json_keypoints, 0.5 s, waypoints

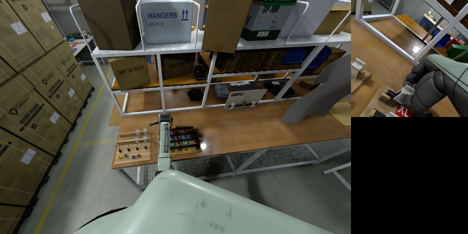R 371 -596 122, 2 -1 -100, 49 -87 2, 17, tips 19 35 148, 30 71 150, 8 71 150, -13 51 67. Base. Head -69 49. Camera 58 -73 911, 24 -61 -75, -93 -36 0
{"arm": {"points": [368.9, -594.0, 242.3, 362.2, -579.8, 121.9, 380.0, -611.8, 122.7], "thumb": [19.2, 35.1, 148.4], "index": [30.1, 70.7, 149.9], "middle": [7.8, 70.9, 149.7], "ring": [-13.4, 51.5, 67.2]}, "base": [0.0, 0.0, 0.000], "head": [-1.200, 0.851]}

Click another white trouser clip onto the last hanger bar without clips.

{"arm": {"points": [368.3, -592.4, 198.3, 365.0, -584.4, 78.1, 375.7, -603.5, 78.5], "thumb": [22.3, 62.9, 139.0], "index": [28.0, 56.8, 144.9], "middle": [7.1, 57.2, 143.6], "ring": [-13.4, 50.6, 67.7]}, "base": [0.0, 0.0, 0.001], "head": [-1.197, 0.849]}
